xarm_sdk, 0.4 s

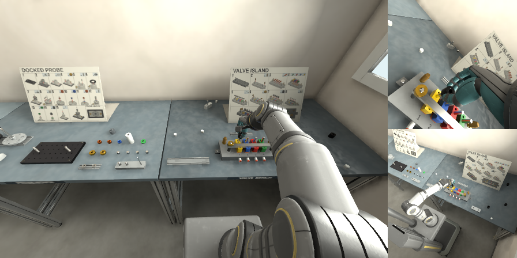R 438 -60 114, 0 -1 -100, 100 0 0, 16, tips 13 25 104, 18 54 105, 3 54 105. Base. Camera 21 156 551, 72 -2 -69, -3 -100 0
arm.set_servo_cartesian([438.2, -59.6, 113.9, 179.9, 0.3, 89.8])
arm.set_gripper_position(172)
arm.move_thumb(13.1, 25.0, 104.5)
arm.move_index(17.7, 53.6, 105.4)
arm.move_middle(3.3, 54.2, 104.7)
base.move(0.0, 0.0, 0.0)

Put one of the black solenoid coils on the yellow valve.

arm.set_servo_cartesian([440.3, -57.5, 112.1, 179.8, 0.3, 89.8])
arm.set_gripper_position(16)
arm.move_thumb(14.0, 36.1, 101.4)
arm.move_index(17.0, 46.1, 103.3)
arm.move_middle(3.1, 51.1, 104.1)
